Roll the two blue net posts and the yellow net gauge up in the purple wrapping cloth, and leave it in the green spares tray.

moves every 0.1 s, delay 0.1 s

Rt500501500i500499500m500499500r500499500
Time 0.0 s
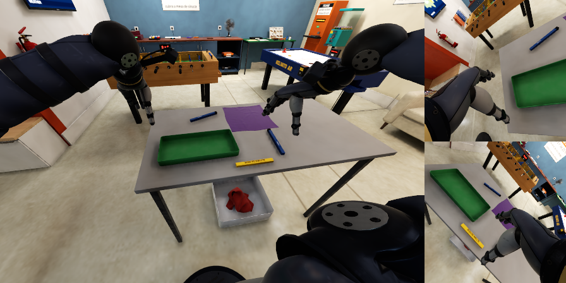C541 R555558346500600500453500588096t515488623i521606624m504606625r487607622l472604602e625511269 L452558356500600500547500412096t515512623i521394624m504394625r487393622l472396602e409530277

R499511501500502500500t500509501i500491501m500491500r500491500l500493504
R498529503500506500500t500511501i500487501m500488500r500488500l500491505
R498543505500509500500t500515501i500486501m500488500r500488500l501491504
R497551505500511500500t500513500i500488500m500488500r500488500l501490504
R497554505500511500500t500513500i500489500m500488500r500488500l500492503
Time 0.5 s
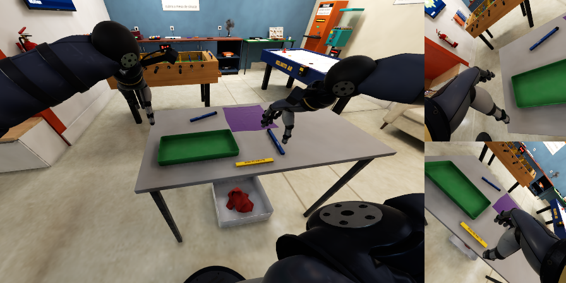C541 R555572348500600500462500592075t515502624i521591626m504594625r488594622l472595607e623509271 L452558356500600500547500412096t515512623i521394624m504394625r487393622l472396602e409530277

R497555505501511500500t500512500i500489500m500488500r500488500l500490502
R496553506501511500500t500505500i500495500m500490500r500494500l500494500
R494551509501510500500t500503500i500495500m500495500r500495500
R493544513500507500500t500503500m500497500r500496500l500497500
R492533517t500508499i500495499r500497500l500496500
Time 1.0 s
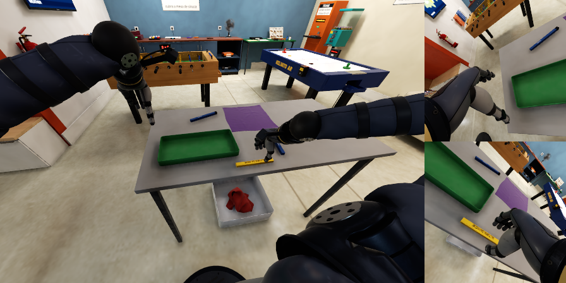C541 R552600352500600500480500598050t515514624i521579626m504579625r488580622l472584609e622515291 L452558356500600500547500412096t515512623i521394624m504394625r487393622l472396602e409530277

R493519513501501500500t500502500i500499500
R496507506t500507499i500496499m500497499
Rt500498500i500502500m500499500
hold
Rt500498501i500501501m500500501r500499500l500499500
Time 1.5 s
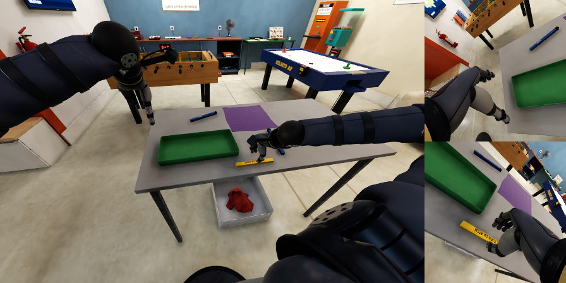C541 R550607356500600500481500598041t515519624i521576625m504576625r488578622l473580609e623528301 L452558356500600500547500412096t515512623i521394624m504394625r487393622l472396602e409530277

R500506501t500509500i500491500m500491500r500491500l500490500
R500515501t500511500i500488500m500488500r500488500l500488500
R501520501t500512500i500487500m500487500r500488500l500488500
R501520501t500510500i500489500m500489500r500488500l500489500
R500515500t500508500i500495500m500494500r500494500l500495500
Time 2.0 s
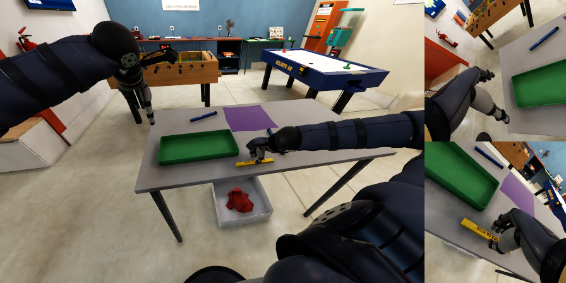C541 R550614357500600500481500598020t515529624i521564626m504564626r488566622l472567609e624532303 L452558356500600500547500412096t515512623i521394624m504394625r487393622l472396602e409530277

Rt500498500i500499500m500499500r500493500l500494500
R500502499t501505498i500497499m500499499r500499499l500496500
Rt501508497i500496498m500498498r500498499
Rt501513496i500494498m500496498l500496500
Ri500494499m500495499r500499500
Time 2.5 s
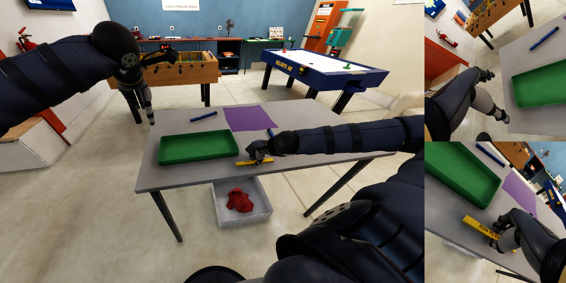C541 R550616357500600500481500598015t515531624i521561625m504561625r487560621l472559609e624536304 L452558356500600500547500412096t515512623i521394624m504394625r487393622l472396602e410530277

Rt501513497i499493499
Rt501514496i499492498
Rt501515496m500495498
Rt502516495i500491497r500498499
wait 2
R500489500
R500476500
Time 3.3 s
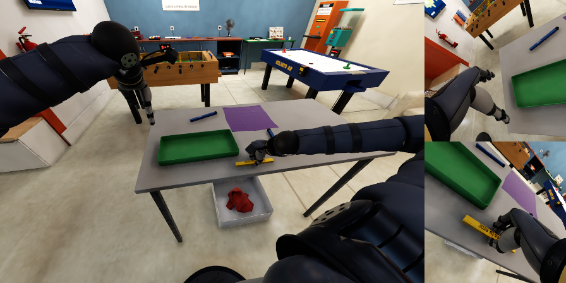C541 R550616356500600500481500598014t515531624i521560626m504560626r487560621l472556609e624536304 L452558356500600500547500412096t515512623i521394624m504394625r487393622l472396602e409530277

R499467500
R499465499t501517495m501495498r501499500
R500469500
R500477500
R500488500
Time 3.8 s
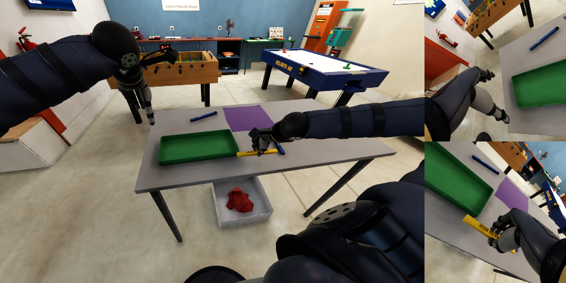C541 R550600357500600500481500598014t516531624i521560626m504560626r488560622l472556609e623524298 L452558356500600500547500412096t515512623i521394624m504394625r487393622l472396602e410530277

hold
hold
hold
B501500497
B505500489
B511500477
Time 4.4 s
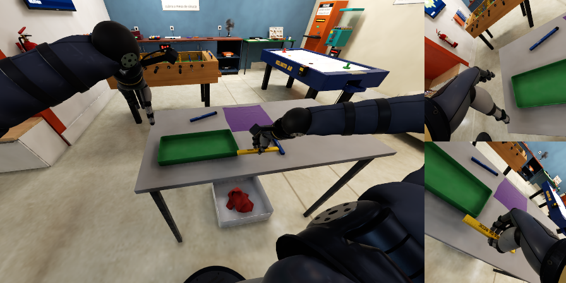C541 R550598356500600500481500598014t516531624i521560626m504560626r488560622l472556609e623522297 L452558356500600500547500412096t515512623i521394624m504394625r487393622l472396602e409530277

B517499464
R501501502 L501501502 B522499452
L502501502 B526499443
B530498436
R501500499 B533498429
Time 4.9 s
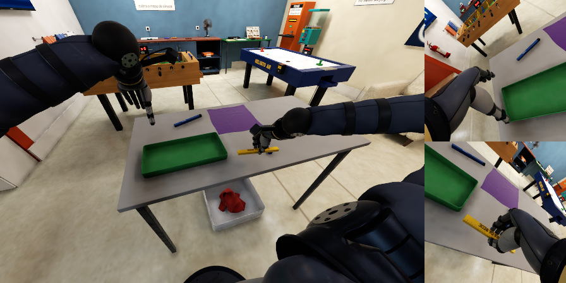C541 R550598356500600500481500598014t516531624i521560626m504560626r488560622l472556609e623522297 L452558356500600500547500412096t515512623i521394624m504394625r487393622l472396602e410530277

R501500500 B535498425
L501500501 B536497423
R501500500 B536497422
B535497425
B533498430
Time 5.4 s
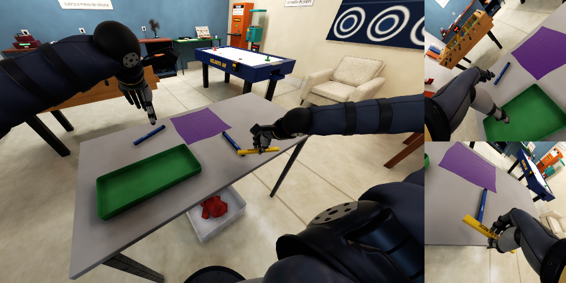C541 R551598356500600500481500598014t516531624i521560626m504560626r488560622l472556609e623521296 L452558356500600500547500412096t515512623i521394624m504394625r487393622l472396602e410530277

B530498436
B527498443
L499499498 B523499452
B517499464
R499499499 B512499474
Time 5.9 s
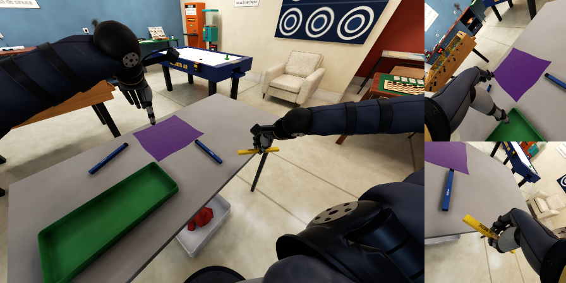C541 R551598356500600500481500598014t516531624i521560626m504560626r488560622l472556609e623521296 L452558356500600500547500412096t515512623i521394624m504394625r487393622l472396602e410530277

R498499499 L499499498 B506499486
R498499499 L498499498
hold
Rt500516495i499490497r500499500
hold
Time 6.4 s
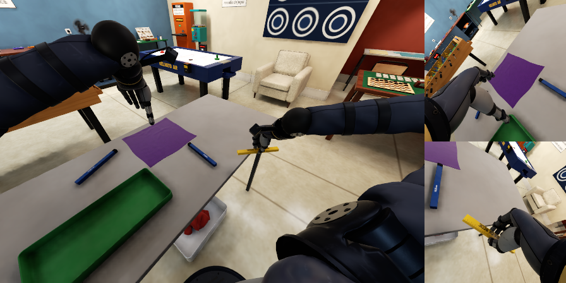C541 R550598356500600500481500598014t516531624i521560626m504560626r488560622l472556609e623522297 L452558356500600500547500412096t515512623i521394624m504394625r487393622l472396602e409530277

hold
B500500500
Re505511500
Re509521500
Re508523501
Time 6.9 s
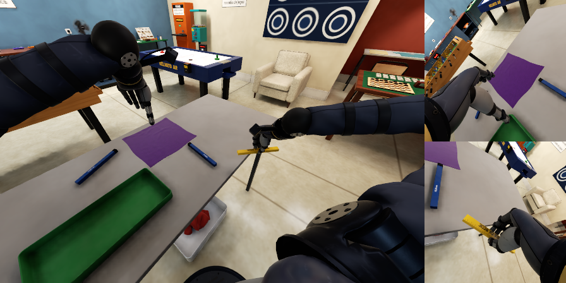C541 R550598356500600500481500598014t515531624i521560626m504560626r488560622l472556609e623524297 L452558356500600500547500412096t515512623i521394624m504394625r487393622l472396602e409530277

Re506520501
R499500500e505522502 L499501500t500498501i500502501m500502500r500503500l500502501
R486500504500497500500e501536516 L487508499500496500500t500490501i500510501m500511500r500511500l500508504
R470501510501494500500 L473517498500490500500t500489501i500511501m500512500r500512500l500508504
R461503515500493500500e483585544 L464524498500487500500t500487500i500512500m500512500r500512500
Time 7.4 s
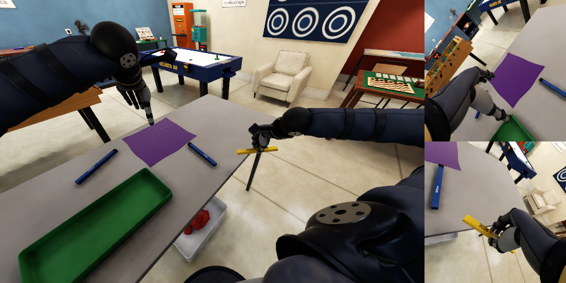C541 R548598357500600500480500598014t515531624i521560626m504560626r488560622l472556609e626537300 L450559356500600500549500413096t515509624i521398625m504397625r488397622l472399604e408531277

R458503516500493500500e469584544 L462527498500487500500t500488500i500511500m500512500r500512500l501505503
R455502516501491500500 L460527497500486500500t500487500i500512500m500512500r500512500l501512503
R451502515501490500500 L458529496500485500500t500487500i500512500m500512500r500512500l501509503
R448502516501490500500 L455530496500484500500t500494500i500504500m500505500r500505500l500512501
R447502518501490500500 L454531497500484500500t500497500i500505500m500505500r500505500
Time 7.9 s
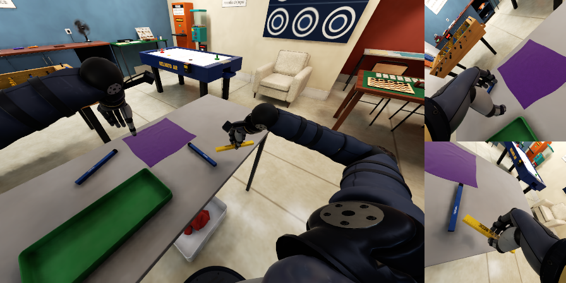C541 R525599365499600501465499594014t515531624i521560626m504560626r488560622l472556609e609576321 L429573354500600500570500428056t515489624i521418626m504417625r488417622l473415610e399538271

R448502518501490501500 L454531497500484500500i500502500m500501500
R449502517501490501500 L455531496500484500500t500488499i500508499m500504499
R449502517501490501500 L455531496500484500500t500499500i500501500m500501500
R449502518501490501500 L455530496500484501500t501488498i500507499m500505499
R449502518501490501500 L457530497500485501500t500504500i500498500m500500501
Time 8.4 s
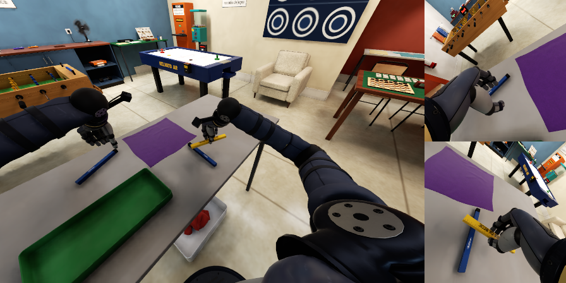C541 R497600374499600501448498585014t515531624i521560626m504560626r488560622l472556609e581586335 L405590352500600500588500452041t515480624i521425625m504422625r488422622l473420609e392546266

R449502518501490501500 L460529497500487500500i500498500
R449503518501491501500 L466526497500490500500
R449503518502491502500 L472524498
R449502518502490502500 L481519498
R450502519501490501500 L491510499
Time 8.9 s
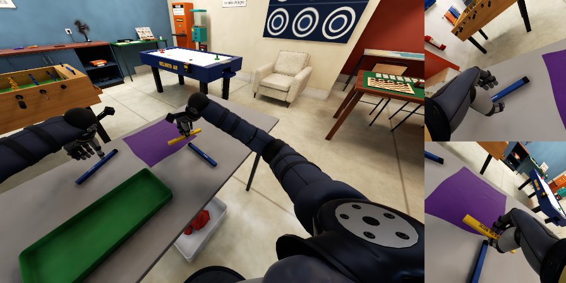C541 R469602383498600502433497575014t515531624i521561626m504560626r488560622l472556609e556586340 L385605350500600500596500471045t515483624i521423625m504423626r488422622l473420609e390553264

R451502519501490501500
R452503518501489502500
R458509515501491502500
R471522511e475493496
R485529507501499501500e490501497
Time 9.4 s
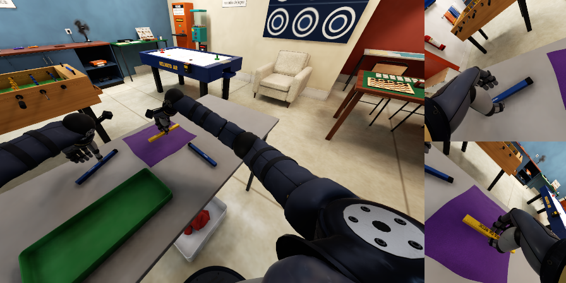C541 R443604392497600502420496560014t515531624i521561626m504560626r488560622l472556609e531579340 L383607350500600500596500470045t515483624i521423625m504423626r488422622l473420609e390554263

R496527505
R501520502
R502510501
R501502500
hold
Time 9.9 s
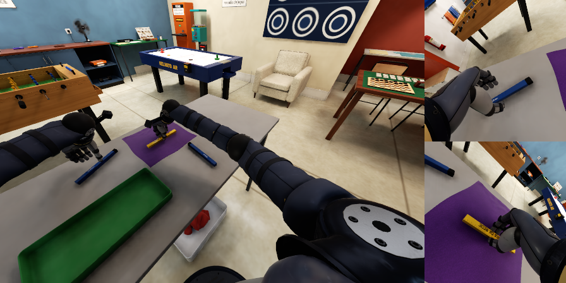C541 R439615394496600503420495559014t515531624i521561626m504560626r488560622l472556609e528580338 L383607350500600500596500470045t515483624i521423625m504423626r488422622l473420609e390554263

hold
Rt500509498i500494498m500497499 L500509499t500493500i500507500m500508499r500508500l500507500
Rt500501500i500499500m500499500r500499500 L501518499t500488500i500512500m500513499r500512500l500511500
Rt500499500i500501500m500501500r500502500l500502500 L501522499i500512500m500513499r500512500l500511500
R500498500t500498500i500503500m500503500r500503500l500503500 L500518500500501500500t500490500i500512500m500512500r500512500l500512500
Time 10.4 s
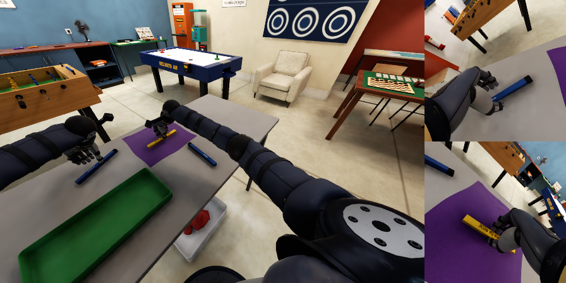C541 R439615394496600503420495559015t515530625i521561626m504561626r488560622l472556609e528580338 L383611350500600500596500470034t515478624i521429625m504429625r488429622l472426609e390556263

R500489500t500497500i500504500m500504500r500505500l500505500 L500510500t500491500i500505500m500504500r500505500l500505500
R501478499t500494500i500509500m500508500r500508500l500510500 Lt500498500i500505500m500504500r500506500l500506500
R507471496500498500500t500487500i500515500m500514500r500511500l500517500 L500500499t500502500i500501500m500501500r500505500l500505500
R512470494500495500500t500489499i500512499m500512499r500511500 Lt500496498i500505498m500503499r500506500l500506500
R514480494500489500500r500509500l501512500 Lt501488496i500507498m500503499r500503500
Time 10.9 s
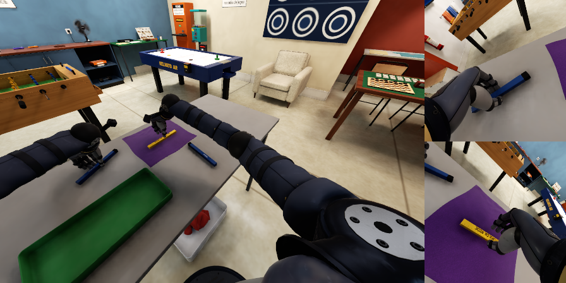C541 R440607393496600503419495559032t515523625i521571626m504570626r488569622l472567609e530577340 L383616350500600500595500470016t515470624i521439626m504439625r487440622l472439609e390558263

R514492493500484499500t500498500 Lt501484495i500508497m500504498r500504499
R516499492499482499500
R518499490499481499500 Lt501485496i499509497m500504499r501504498l500501500
R521499489500481499500
R522499489500481500500
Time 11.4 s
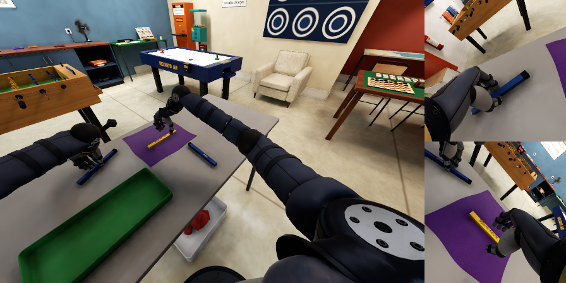C541 R448602389496600502406496534046t515516624i521578625m504577625r488578622l473579609e538577342 L383616350500600500595500470012t516469624i521441625m504441624r487443622l472443609e390558263

R522499490499481499500 Lr500503499
R522500489499481499500
R521499489500481499500
R522499489500481499500
R521499489499481499500
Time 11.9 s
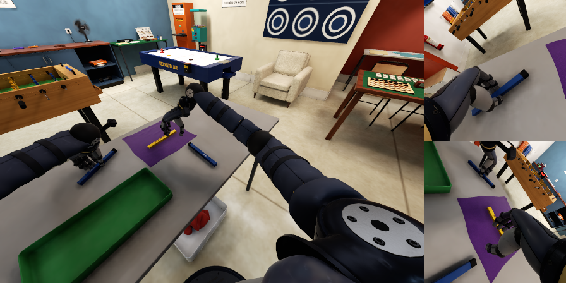C541 R460601383497600501400497499046t515516625i521578625m504577625r488578622l473579609e546579342 L383616350500600500595500470012t516468624i521441625m504442625r487443622l472443609e390558263

R521500489499481499500
R521500489500481499500
R522499489500481499500
R522499489500481499500
R521499489499481499500 Lt499485495
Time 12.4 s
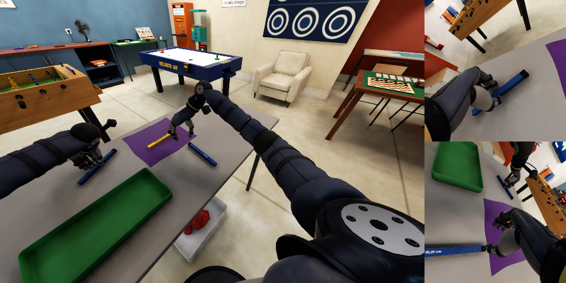C541 R472601377498600501407498464046t515516625i521578625m504577625r488578622l473579609e551579343 L383616350500600500595500470012t516468624i521441625m504442625r487444622l472443609e390558263

R520500490499481498500e505495501
R519500490500482498500e506495501
R520502490500484499500
R521506489500486499500
R522513489
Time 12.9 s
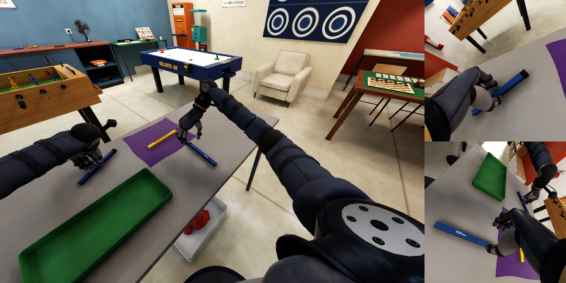C541 R483601372499600500424500435046t515516625i521578625m504577625r488578622l473579609e555578343 L383616350500600500595500470012t516468624i521441625m504442625r487443622l472443609e390558263

R520518490
R513513493499500500500
hold
R500500500
hold
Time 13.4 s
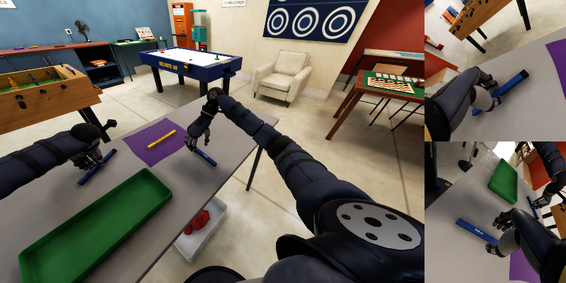C541 R491607368500600500429500430046t515516625i521578625m504577625r488578622l473579609e563583341 L383616350500600500595500470012t516468624i521441625m504442625r487443622l472443609e390558263

R500501500t500506500i500496500m500496500r500495500l500497500
R501509499t500513500i500489500m500488500r500488500l500489500
R502518499t500513500i500489500r500488500
R502521499t500512500i500489500m500488500r500487500l500490500
R501518500t500504500m500496500r500495500
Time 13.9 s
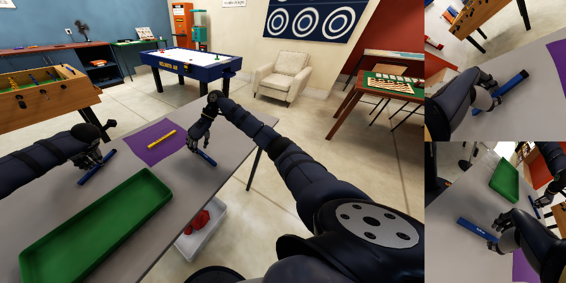C541 R491611368500600500429500430027t515527625i521569625m504568625r488568622l473570610e564585340 L383616350500600500595500470012t516468624i521441625m504442625r487443622l472443609e390558263

R500511500t500504499i500498500r500496500l500494500
Rt501511497i500495499m500497499r500496499l500494500
Rt501517494i499492497m500495498
hold
Ri500491497l500498500 Lt498486495m501504498
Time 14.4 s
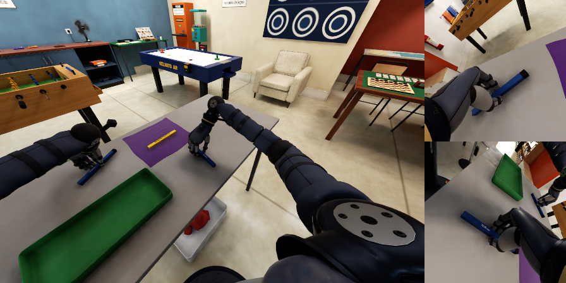C541 R491616368500600500429500430013t516534624i521563625m504562625r488561622l472561610e564587339 L383616350500600500595500470012t516468624i521441625m504442625r487443622l472443609e390558263

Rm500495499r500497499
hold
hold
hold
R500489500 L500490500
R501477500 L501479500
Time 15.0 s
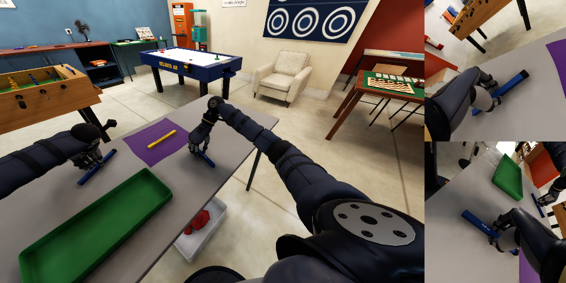C541 R491616368500600500429500430012t516535623i521562625m504561625r487560622l472559610e564587339 L383616350500600500595500470012t515468624i521441625m505442625r487444622l472443609e390558263

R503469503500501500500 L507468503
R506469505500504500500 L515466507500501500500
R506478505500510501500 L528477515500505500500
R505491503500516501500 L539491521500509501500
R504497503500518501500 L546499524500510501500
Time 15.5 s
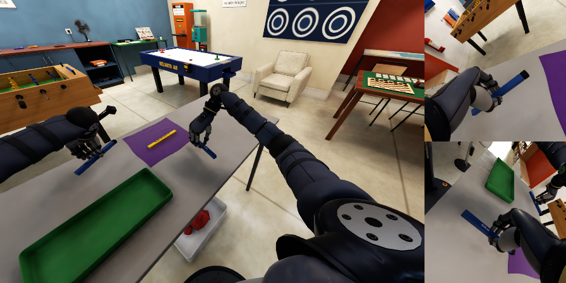C541 R493603370499600500424499435012t516535623i522562625m504562626r487558621l472559610e565582341 L389603353500600500594500467012t515469624i521441625m505442625r487443622l472443609e392552266

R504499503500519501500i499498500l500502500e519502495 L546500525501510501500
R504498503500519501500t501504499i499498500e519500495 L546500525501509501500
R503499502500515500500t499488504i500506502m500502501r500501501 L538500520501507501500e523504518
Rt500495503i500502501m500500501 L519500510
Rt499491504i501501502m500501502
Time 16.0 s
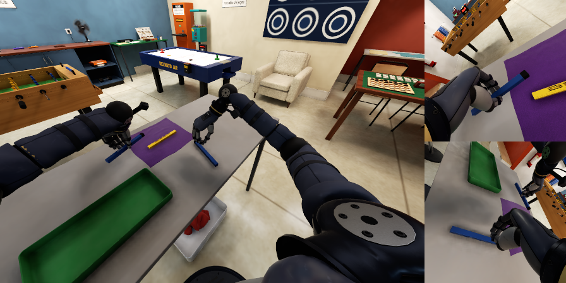C541 R495602371498600500407499463000t516544621i520557624m504557624r488558621l472561610e574583338 L412603366498600501587502451012t515469624i521441625m505442625r487443622l472443609e405553278

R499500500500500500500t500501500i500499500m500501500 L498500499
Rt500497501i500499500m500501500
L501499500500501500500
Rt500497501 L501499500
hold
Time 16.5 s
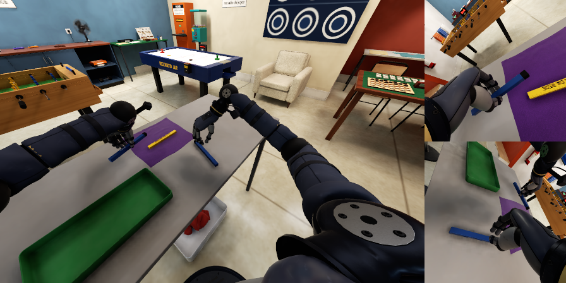C541 R495602371498600500406499465007t515537624i521558625m504559625r488559622l472561610e575583338 L413603367498600501587503450012t515469624i521441625m505442625r487443622l472443609e406553278

Rt500497500i500502500m500502500r500502500l500502500 L500500500
R511499500500495500500t500489500i500511500m500510500r500510500l500510500 L512500506500502500500
R527497500500487499500t500481500i500519500m500518500r500519500l501514500 L529500515500506500500
R536497501500483499500l500512500 L542500522501508501500
R536497501500484499500l500510499 L548500525501509501500
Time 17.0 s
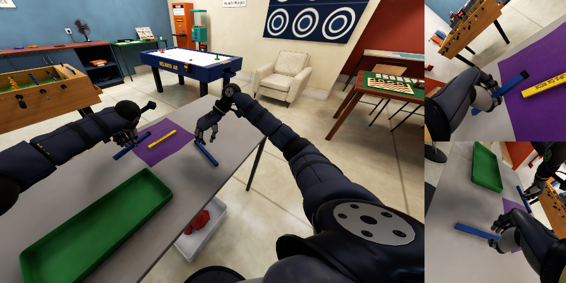C541 R501602372499600500410499457027t515526624i521568625m504568625r487568622l472570610e577582338 L419603370498600501585502447012t515469624i521441625m505442625r487443622l472443609e410553281

R524498500500489499500 L550500526501510501500
R509498500 L550500526501511501500
L541509521501509501500
L529522515501505501500
L515528508501503500500
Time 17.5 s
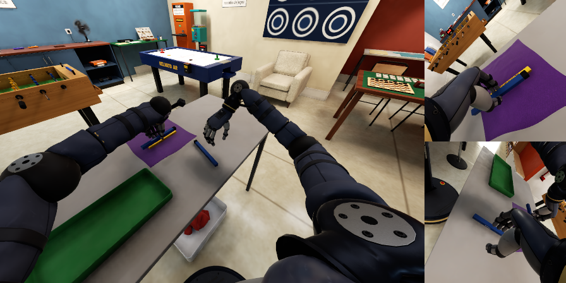C541 R510601372500600500418500443046t515516624i521577625m504577625r487578622l472580609e580580338 L443605384497600503574504433012t515469624i521441625m505442625r487443622l472443609e431554291

L505525503
L499516500
hold
hold
R501500500 L500499500
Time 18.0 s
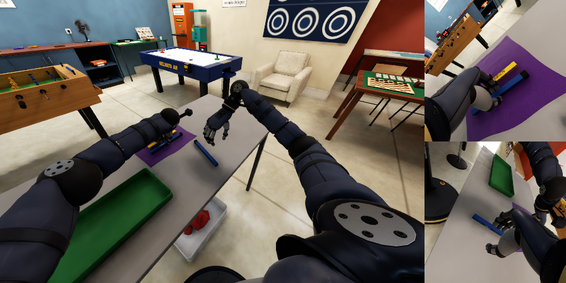C541 R510601372500600500418500443046t515516624i521577625m504577625r487578622l472580609e580580338 L447615386497600504572505431012t515469624i521441625m505442625r487443622l472443609e437560292

hold
Lt499490498i500505499m500503499r500502499
Lt500498500i500501500m500501500r500501500
Lt500501500i500499500m500499500r500499500l500499500
Lt500502500i500498500m500497500r500497500l500497500
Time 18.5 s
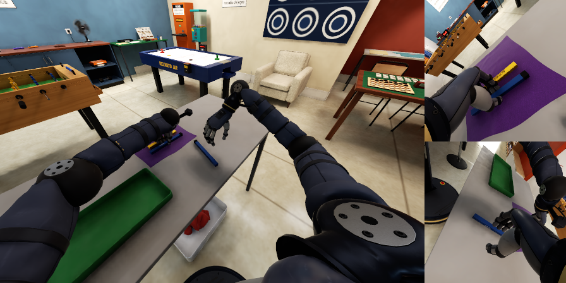C541 R511601372500600500418500443046t515516624i521577625m504577625r487578622l472580609e580580338 L447615386497600504572505431013t515469624i521441625m505442625r487443622l472443609e436560292

Lt500503500i500496500m500496500r500496500l500496500
Lt500505500i500493500m500493500r500493500l500493500
Lt500510500i500488500m500487500r500485500l500484500
Lt500508500
Li500493500r500490500l501489500
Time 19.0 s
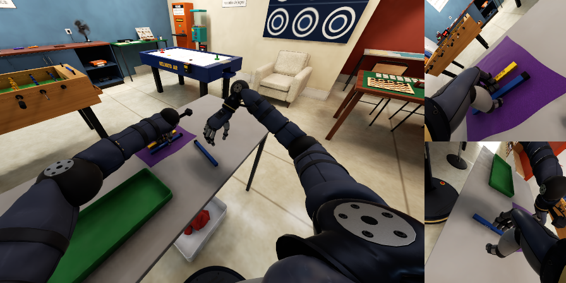C541 R511601372500600500418500443046t515516624i521577625m504577625r487578622l472580609e580580338 L447615386497600504572505431028t515476624i521433625m505433625r487435622l472434610e436560292

hold
hold
hold
R496500499
R486500498
R476502497 L500497500
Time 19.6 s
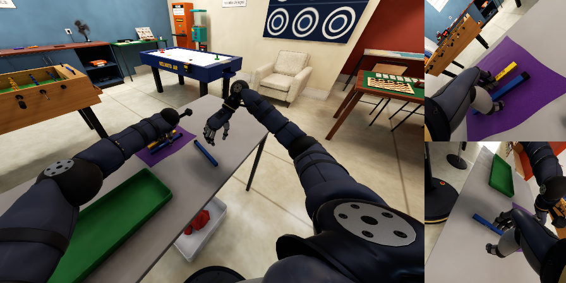C541 R510601372500600500418500443046t515516624i521577625m504577625r487578622l472580609e579580338 L447615386497600504572505431040t515481624i521426625m505426625r487425622l473424610e436560292

R471508497 L499488500
R472513497 L499478497
R479514497 L499470490500501500500
R486512498 L499471479499502500500
R493507498 L498481464498504499500e456491486
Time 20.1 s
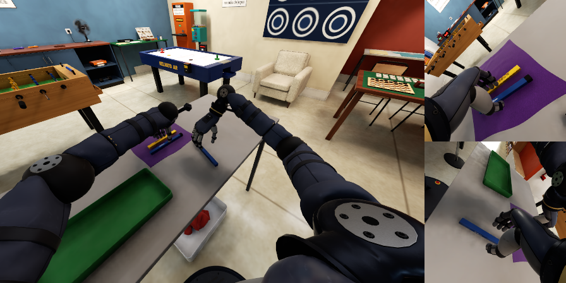C541 R497605370500600500418500443046t515516624i521577625m504577625r487578622l472580609e570583339 L447607384497600504572505431040t515481624i521426625m505426625r487425622l473424610e433555291

R498502499 L497492452498506498500e448499480
L496498447497507498500e450500476
L497499447497507498500
L498499448497507498500
L498499450497507498500
